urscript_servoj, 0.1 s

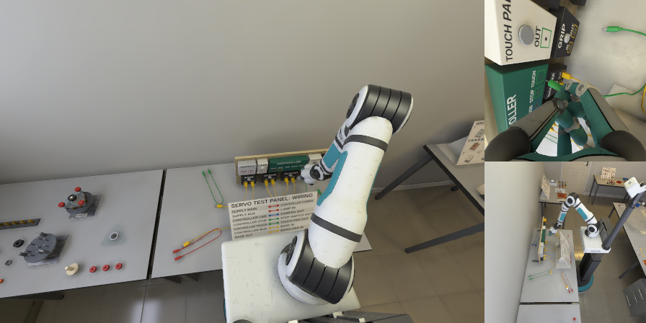R joints 34 50 119 -45 -18 -126, 519 -243 982, 45 -4 -89, -67 65 -37, 17, tips 0 32 87, 4 -5 143, -3 -10 124, -6 4 143, 18 6 102. Torso joints 929. Base. Camera 17 174 1866, 59 -9 -80, -14 -99 0
servoj([0.5932, 0.8660, 2.0725, -0.7894, -0.3115, -2.2069])
rq_move(227)
set_thumb([0.000, 0.032, 0.087])
set_index([0.004, -0.005, 0.143])
set_middle([-0.003, -0.010, 0.124])
set_ring([-0.006, 0.004, 0.143])
set_little([0.018, 0.006, 0.102])
set_torso([0.929])
set_base([0.000, 0.000, 0.0000])

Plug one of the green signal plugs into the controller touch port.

servoj([0.5951, 0.8676, 2.0714, -0.7901, -0.3132, -2.2086])
rq_move(218)
set_thumb([0.000, 0.029, 0.100])
set_index([-0.012, 0.006, 0.129])
set_middle([-0.013, -0.018, 0.106])
set_ring([0.005, -0.007, 0.132])
set_little([0.021, 0.007, 0.091])
